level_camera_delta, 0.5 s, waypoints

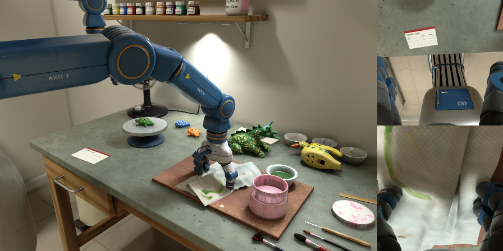R 75 458 749, -1 100 1, -65 -1 76, 89, tips 0 -59 115, 15 51 117, -16 54 117. L -279 193 914, 0 100 0, 78 0 -63, 115, tips 0 72 116, 15 -71 117, -15 -71 117. Camera 491, 0 37 93, 100 1 0

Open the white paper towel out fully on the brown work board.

R501504499499500500514t500497501i500512499m500505500 L500500501
